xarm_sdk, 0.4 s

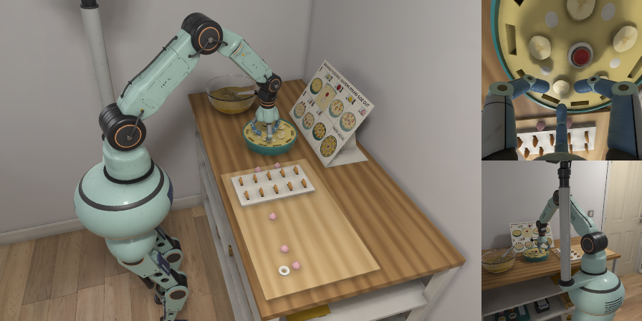R 529 151 63, 1 0 -100, 79 -61 1, 42, tips 0 -29 133, 25 14 133, -25 14 132. Base. Camera 104 -980 921, 21 74 -63, 96 -27 0
arm.set_servo_cartesian([529.2, 151.2, 63.5, 179.7, -0.4, 52.5])
arm.set_gripper_position(250)
arm.move_thumb(0.0, -29.0, 132.8)
arm.move_index(25.0, 14.3, 132.5)
arm.move_middle(-25.1, 14.3, 132.4)
base.move(0.0, 0.0, 0.0)

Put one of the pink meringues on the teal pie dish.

arm.set_servo_cartesian([529.0, 151.1, 99.0, 179.7, -0.4, 52.5])
arm.move_thumb(0.0, -28.9, 132.8)
arm.move_index(25.2, 14.5, 132.6)
arm.move_middle(-25.5, 13.8, 132.3)
base.move(-0.1, -0.2, 0.0)
